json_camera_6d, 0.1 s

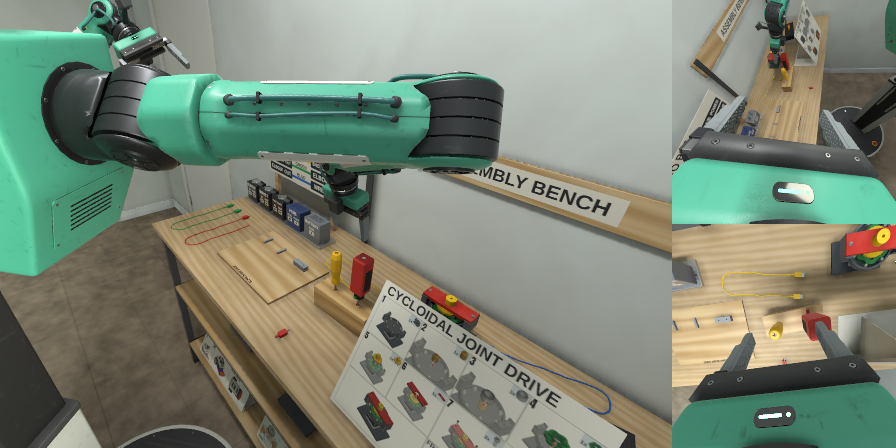R 36 10 871, 14 76 63, 70 38 -61, 90. L -442 -391 884, 71 70 -2, -64 64 -42, 110. Base. Camera 721, 4 -87 -50
{"right": {"position": [0.036, 0.010, 0.871], "rotation": [0.701, -0.527, 0.480, 0.700, 0.379, -0.606], "gripper": 0.090}, "left": {"position": [-0.442, -0.391, 0.884], "rotation": [0.279, -0.315, -0.907, -0.643, 0.640, -0.421], "gripper": 0.110}, "base": [0.000, 0.000, 0.000]}

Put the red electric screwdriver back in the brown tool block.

{"right": {"position": [0.016, -0.021, 0.895], "rotation": [0.685, -0.626, 0.371, 0.687, 0.387, -0.615], "gripper": 0.090}, "left": {"position": [-0.441, -0.391, 0.885], "rotation": [0.279, -0.315, -0.907, -0.643, 0.641, -0.420], "gripper": 0.110}, "base": [0.000, 0.000, 0.000]}
